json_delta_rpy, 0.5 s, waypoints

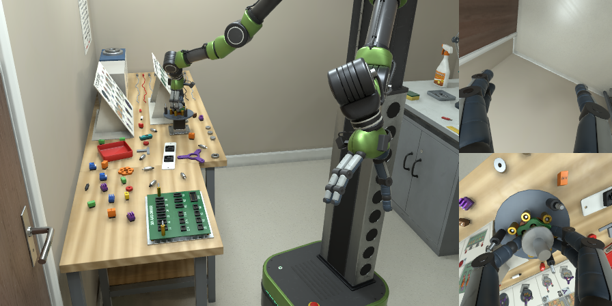R 438 -661 925, 4 4 -100, 65 76 6, 35, tips 0 -23 144, 12 30 146, -12 30 146. L 531 686 1184, 33 34 -88, -94 6 -33, 126, tips 0 75 145, 12 -74 147, -12 -74 147. Base. Camera 1101 1258 1654, -40 -81 -43, -90 44 1

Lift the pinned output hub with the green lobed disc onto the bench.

{"right": {"position": {"x": -1.4, "y": 0.6, "z": -2.2}, "rotation": {"roll": 3.2, "pitch": -2.3, "yaw": 0.0}, "grip": 0.17, "thumb": {"thumb_x": 0.0, "thumb_y": 8.7, "thumb_z": -1.8}, "index": {"index_x": 0.0, "index_y": -8.3, "index_z": -1.6}, "middle": {"middle_x": 0.0, "middle_y": -5.3, "middle_z": -0.8}}, "left": {"position": {"x": 0.2, "y": -0.6, "z": 0.1}}, "base": {"forward": 0.1, "left": 0.1, "turn_left": 0.0}}
